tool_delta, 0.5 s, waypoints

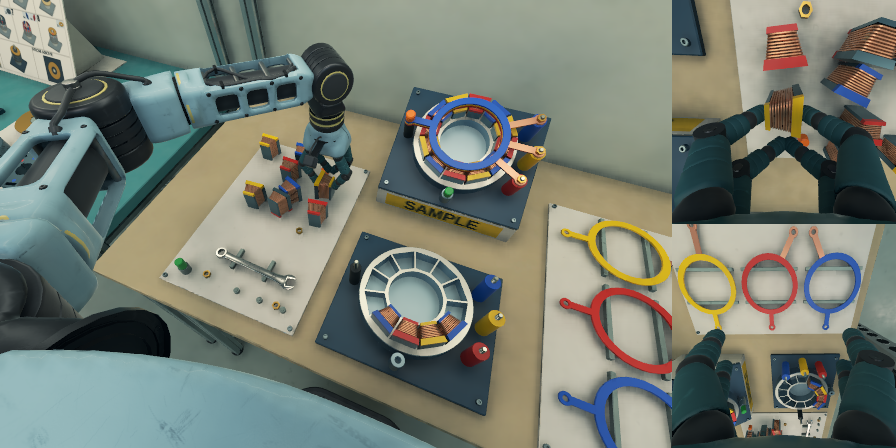R 450 311 135, 0 100 0, -38 0 -93, 112, tips 19 -66 131, 19 66 131, -19 66 131, -19 -66 131. L -17 489 447, 0 100 0, -94 0 35, 26, tips 19 21 130, 19 -22 131, -19 -3 129, -19 6 129. Base. Camera 1442, 0 83 55, 100 0 0

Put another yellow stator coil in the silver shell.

R500500500i500500500 L506496451500500499485t500476489i500539478m500529478r500470478 B500500500
